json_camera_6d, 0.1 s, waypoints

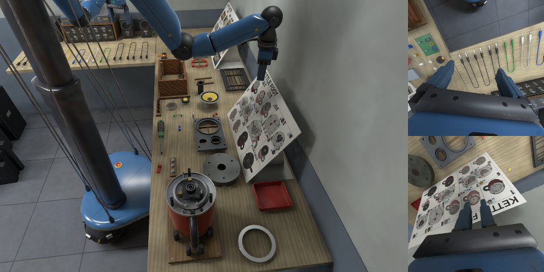R 229 -244 1029, 0 71 70, 19 -69 70, 22. L -484 -670 1484, 0 71 70, -93 -26 26, 94. Base. Camera 841, 0 -71 -70
{"right": {"position": [0.229, -0.244, 1.029], "rotation": [-0.982, -0.136, 0.132, 0.189, -0.689, 0.699], "gripper": 0.022}, "left": {"position": [-0.484, -0.670, 1.484], "rotation": [-0.371, 0.654, -0.659, -0.929, -0.261, 0.264], "gripper": 0.094}, "base": [0.000, 0.000, 0.000]}

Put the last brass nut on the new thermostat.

{"right": {"position": [0.241, -0.305, 1.076], "rotation": [-1.000, -0.003, 0.009, 0.009, -0.703, 0.711], "gripper": 0.022}, "left": {"position": [-0.484, -0.670, 1.484], "rotation": [-0.379, 0.652, -0.657, -0.925, -0.266, 0.270], "gripper": 0.094}, "base": [0.000, 0.000, 0.000]}
